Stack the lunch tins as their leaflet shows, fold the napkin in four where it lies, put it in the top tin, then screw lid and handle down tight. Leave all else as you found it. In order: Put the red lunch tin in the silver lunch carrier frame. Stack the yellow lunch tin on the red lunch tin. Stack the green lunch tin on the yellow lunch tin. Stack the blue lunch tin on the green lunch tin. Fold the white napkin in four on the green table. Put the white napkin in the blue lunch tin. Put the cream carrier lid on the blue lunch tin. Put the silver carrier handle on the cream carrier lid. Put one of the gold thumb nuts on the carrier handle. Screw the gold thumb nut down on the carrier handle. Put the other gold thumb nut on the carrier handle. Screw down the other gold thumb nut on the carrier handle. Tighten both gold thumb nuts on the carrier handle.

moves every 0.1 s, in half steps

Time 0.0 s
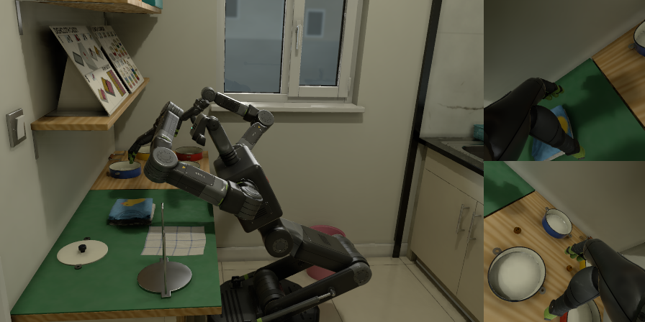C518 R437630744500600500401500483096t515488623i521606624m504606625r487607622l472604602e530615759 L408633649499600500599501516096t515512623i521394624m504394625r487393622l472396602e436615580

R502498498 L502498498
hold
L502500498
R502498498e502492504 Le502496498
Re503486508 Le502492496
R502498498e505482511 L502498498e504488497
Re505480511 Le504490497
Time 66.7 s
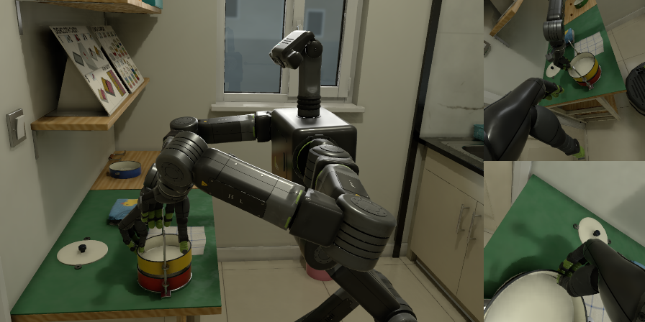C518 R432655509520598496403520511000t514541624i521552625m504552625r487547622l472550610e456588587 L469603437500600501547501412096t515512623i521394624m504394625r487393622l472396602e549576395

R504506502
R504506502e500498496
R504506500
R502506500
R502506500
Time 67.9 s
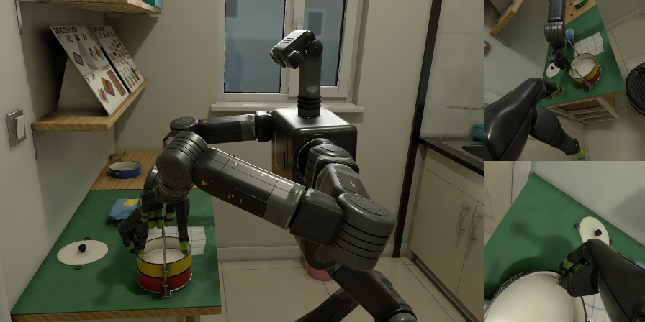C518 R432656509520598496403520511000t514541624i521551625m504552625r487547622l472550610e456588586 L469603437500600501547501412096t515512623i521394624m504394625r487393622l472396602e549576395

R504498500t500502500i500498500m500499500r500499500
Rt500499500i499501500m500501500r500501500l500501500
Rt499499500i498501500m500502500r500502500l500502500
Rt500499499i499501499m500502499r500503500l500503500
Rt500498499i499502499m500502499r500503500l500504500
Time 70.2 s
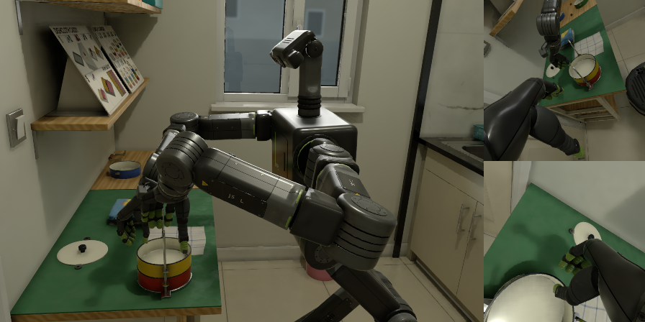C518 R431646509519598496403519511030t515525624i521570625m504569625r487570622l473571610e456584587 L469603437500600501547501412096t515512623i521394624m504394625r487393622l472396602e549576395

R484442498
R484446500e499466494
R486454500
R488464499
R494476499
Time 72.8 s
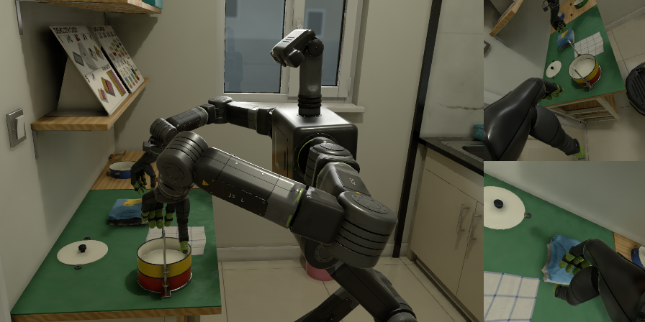C518 R421641589519598492405520524030t515525624i521570625m504569625r487570622l473571610e484579649 L469603437500600501547501412096t515512623i521394624m504394625r487393622l472396602e549575395

R501516605500508500500
R501514607500508500500
R503510607500506502500
R505508607500506500500
R507506608500506500500
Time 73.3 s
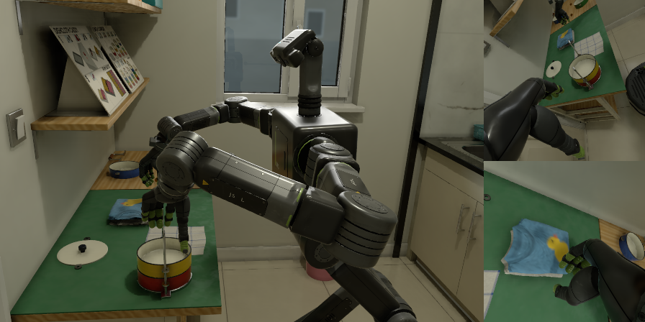C518 R422644617518598491407520530030t515525624i521570625m504569625r487570622l473571610e500581660 L469603437500600501547501412096t515512623i521394624m504394625r487393622l472396602e549575395

R509506606
R512510604500502500500
R512512600500502500500
R512514600
R514510604500502502500
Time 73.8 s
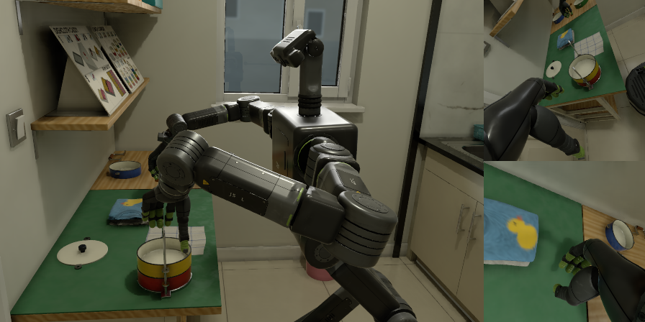C518 R425647643518598490408521532030t515525624i521570625m504569625r487570622l473571610e512580665 L470602437500600501547501412096t515512623i521394624m504394625r487393622l472396602e549575395

R518510605
R520510605
R517510597
R514510584
R509508561
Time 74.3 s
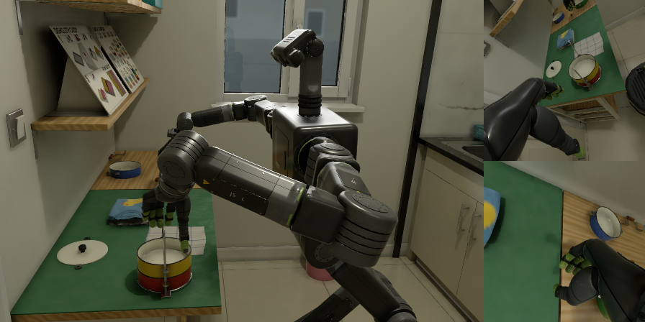C518 R429650669517598489408520533030t515525624i521570625m504569625r487570622l473571610e519580667 L470602437500600501547501412096t515512623i521394624m504394625r487393622l472396602e549575395

R505506541
R502502520
hold
hold
hold
hold
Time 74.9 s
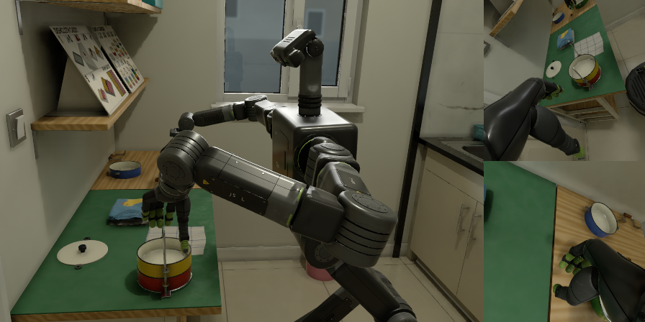C518 R430652674517598489408520533030t515525624i521570625m504569625r487570622l473571610e519580667 L470602437500600501547501412096t515512623i521394624m504394625r487393622l472396602e549575395

R498498498
R497498496
hold
R498498496
hold
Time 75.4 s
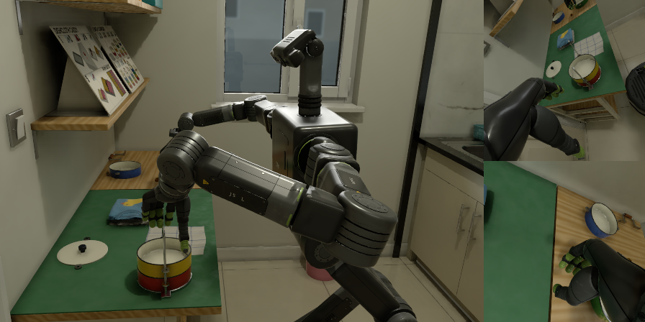C518 R429652674517598490408520533030t515525624i521570625m504569625r487570622l473571610e519580667 L470602437500600501547501412096t515512623i521394624m504394625r487393622l472396602e549575395

hold
hold
B500498500
B500491500
B500480501
B500468501
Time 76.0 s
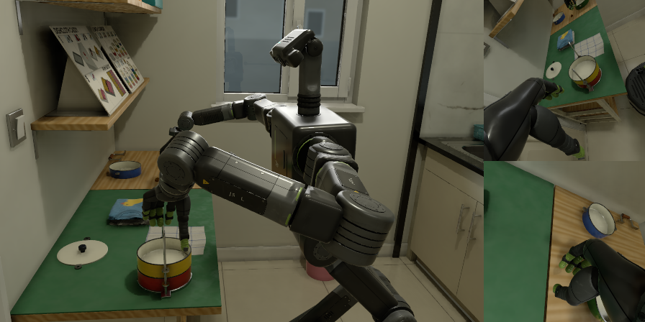C518 R428651678517598490407520533030t515525624i521570625m504569625r487570622l473571610e518580671 L469603441500600502548502412096t515512623i521394624m504394625r487393622l472396602e549575399

R499506510 B501457501
B501448501
B501442502
B500440502
B500440502
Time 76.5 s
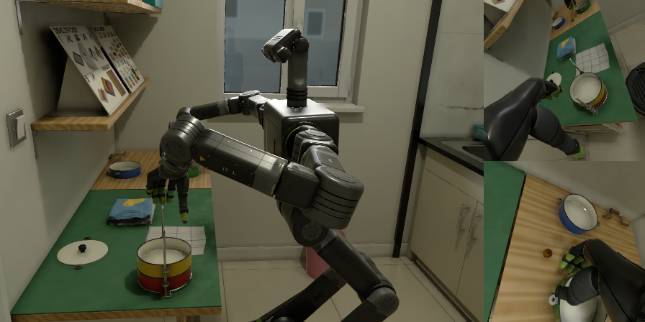C518 R423652707518598490407520532030t515525624i521570625m504569625r487570622l473571610e513580697 L465602471500600501548501412096t515512623i521394624m504394625r487393622l472396602e545575426

B501444502
B501448502
B500456502
B500466501
B501477501
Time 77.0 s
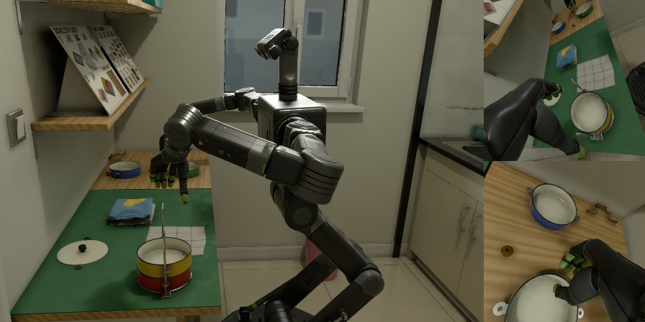C518 R418652730518598489407520531030t515525624i521570625m504569625r487570622l473571610e508580722 L462602494500600501548501413096t515512623i521394624m504394625r487393622l472396602e542575451

B500489500
hold
hold
hold
hold
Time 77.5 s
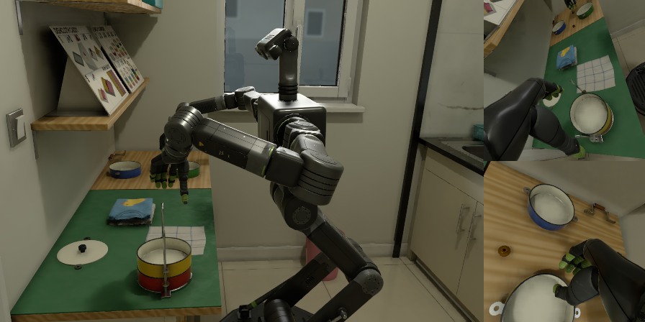C518 R418651730517598490407520531030t515525624i521570625m504569625r487570622l473571610e508580725 L462603494500600501549501413096t515512623i521394624m504394625r487393622l472396602e542575453

hold
hold
hold
hold
R500502500
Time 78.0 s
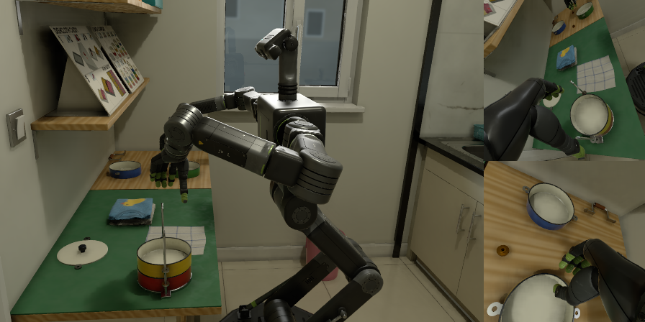C518 R418652731517598490407520531030t515525624i521570625m504569625r487570622l473571610e508580725 L462602495500600501549501413096t515512623i521394624m504394625r487393622l472396602e542575453

R500510504
R501522510
R500530514500498500500
R502540516
R501548512
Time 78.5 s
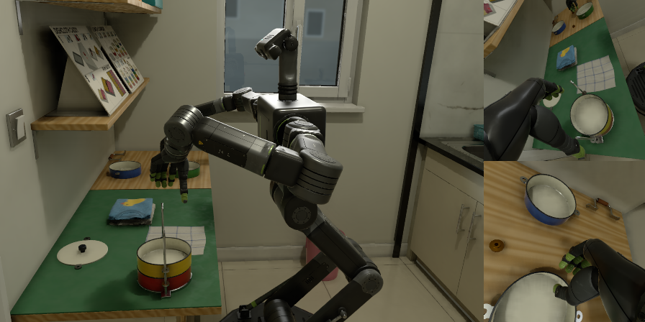C518 R418659734518598490407520531030t515525624i521570625m504569625r487570622l473571610e506581724 L462602495500600501549501413096t515512623i521394624m504394625r487393622l472396602e542575453

R499548506
R496540502
R498528500
R500518500
R502508500
